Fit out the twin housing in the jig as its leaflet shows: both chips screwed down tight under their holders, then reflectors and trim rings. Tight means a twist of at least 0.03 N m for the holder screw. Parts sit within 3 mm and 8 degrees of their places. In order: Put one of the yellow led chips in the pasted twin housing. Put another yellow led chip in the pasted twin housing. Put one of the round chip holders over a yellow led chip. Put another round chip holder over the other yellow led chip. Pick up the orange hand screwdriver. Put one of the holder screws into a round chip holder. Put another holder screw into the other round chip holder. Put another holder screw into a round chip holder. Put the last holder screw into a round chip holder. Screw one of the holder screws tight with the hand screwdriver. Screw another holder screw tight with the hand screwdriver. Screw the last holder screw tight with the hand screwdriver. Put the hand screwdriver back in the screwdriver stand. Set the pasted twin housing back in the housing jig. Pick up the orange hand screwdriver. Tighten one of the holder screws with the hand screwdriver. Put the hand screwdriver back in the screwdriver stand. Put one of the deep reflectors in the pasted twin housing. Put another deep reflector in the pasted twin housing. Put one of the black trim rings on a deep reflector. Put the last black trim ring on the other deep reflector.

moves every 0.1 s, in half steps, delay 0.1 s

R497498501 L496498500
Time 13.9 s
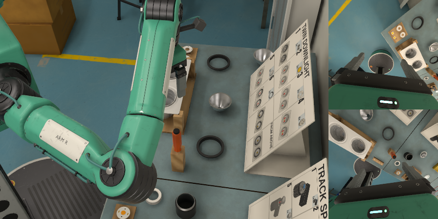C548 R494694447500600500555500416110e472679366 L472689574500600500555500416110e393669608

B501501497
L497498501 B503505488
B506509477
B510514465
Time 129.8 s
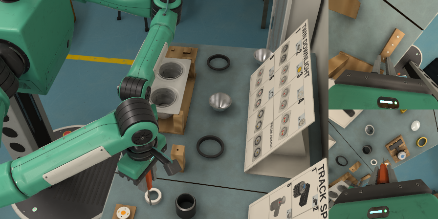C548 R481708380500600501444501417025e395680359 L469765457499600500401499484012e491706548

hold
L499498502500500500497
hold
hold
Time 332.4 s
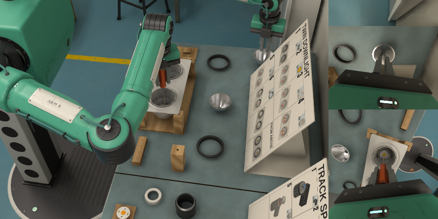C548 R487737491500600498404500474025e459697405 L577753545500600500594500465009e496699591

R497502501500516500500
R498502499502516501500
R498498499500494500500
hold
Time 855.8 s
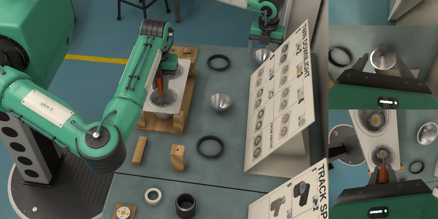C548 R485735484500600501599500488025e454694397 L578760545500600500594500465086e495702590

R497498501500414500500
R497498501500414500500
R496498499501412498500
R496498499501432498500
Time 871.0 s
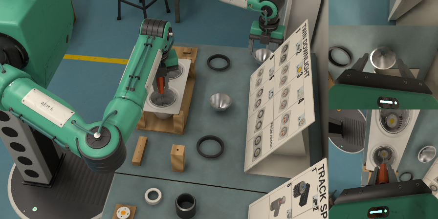C548 R485736484499600501597500525025e454695397 L578760545500600500594500465086e495701589

R500498500500494500500
hold
hold
hold
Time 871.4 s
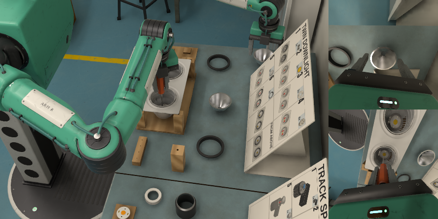C548 R485736484500600501595500531025e454695397 L578760545500600500594500465086e495701589

R498498499500496500500
R498500499500494500500
hold
hold
R497500501
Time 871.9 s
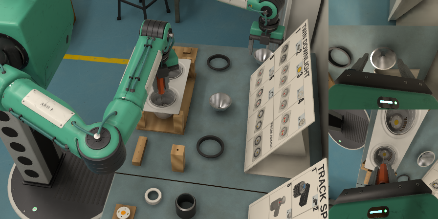C548 R485736484499600501594500533025e454696397 L578760545500600500594500465086e495701589

hold
R498502499
hold
R496500499
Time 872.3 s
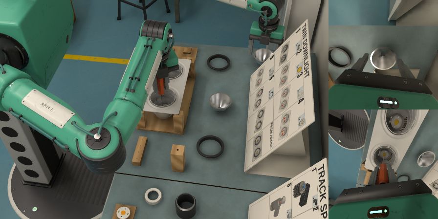C548 R485737484499600501594500533025e454696397 L578760545500600500594500465086e495701589

R496500500
R497502501
hold
R498498499
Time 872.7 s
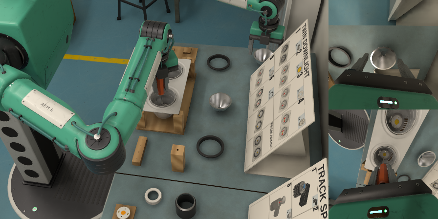C548 R485737484500600500594500533025e454696397 L578760545500600500594500465086e495701589

hold
hold
hold
hold
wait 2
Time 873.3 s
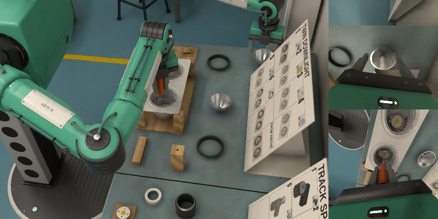C548 R485737484499600501594500533025e454696397 L578760545500600500594500465086e495701589

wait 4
R499498502
hold
R498500499
R498500499
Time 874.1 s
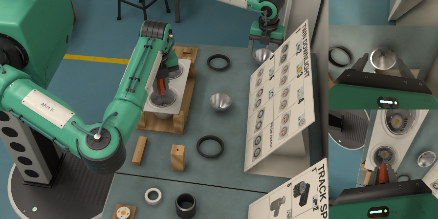C548 R485737484499600500594500533025e454696397 L578760545500600500594500465086e495701589

hold
hold
R497502501
hold
R498498499
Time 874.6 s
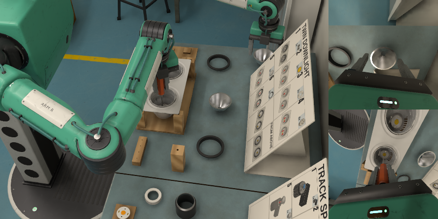C548 R485737484500600500594500533025e454696397 L578760545500600500594500465086e495701589

hold
hold
R497498501
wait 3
R497502501
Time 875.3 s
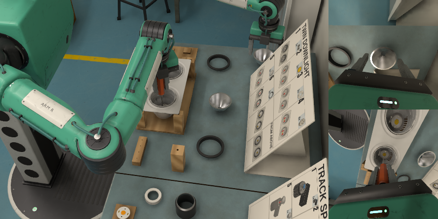C548 R485737484499600501594500533025e454696397 L578760545500600500594500465086e495701589

R497506501
R497508501
hold
hold
hold
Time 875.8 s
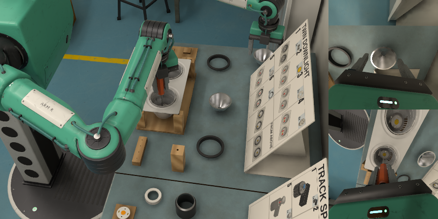C548 R485737484500600500594500533025e454696397 L577760545500600500594500465086e495701589

hold
R498506499
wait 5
R497506501500496500500
R497506501500490500500
